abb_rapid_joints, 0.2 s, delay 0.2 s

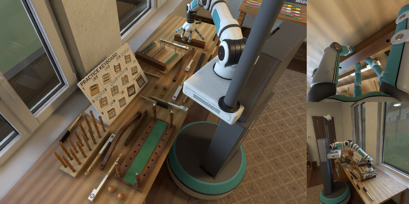R joints 38 71 56 1 52 -147, 614 -411 45, 0 0 -100, -31 95 0, 40, tips 0 -28 146, 113 -36 129, 17 23 147, -16 23 147, -112 -37 129. Torso joints 672. Base. Camera -210 812 1017, 44 -45 -77, -71 -70 0
MoveAbsJ [37.9,71.3,56.5,1.4,52.3,-146.9], vmax, fine, tool0;
g_MoveTo 40.4;
Set_thumb [0.0,-28.4,146.3];
Set_index [113.0,-36.5,128.9];
Set_middle [16.7,23.0,146.6];
Set_ring [-16.2,22.5,146.8];
Set_little [-112.4,-37.0,129.0];
Set_torso [672.2];
Set_base [0.0,0.0,0.0];

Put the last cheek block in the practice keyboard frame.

MoveAbsJ [37.9,71.6,56.3,1.4,52.0,-146.9], vmax, fine, tool0;
g_MoveTo 11.5;
Set_thumb [0.0,-9.0,137.9];
Set_index [108.0,-34.5,133.9];
Set_middle [5.4,7.3,139.1];
Set_ring [-5.1,6.2,139.2];
Set_little [-108.4,-35.0,133.0];
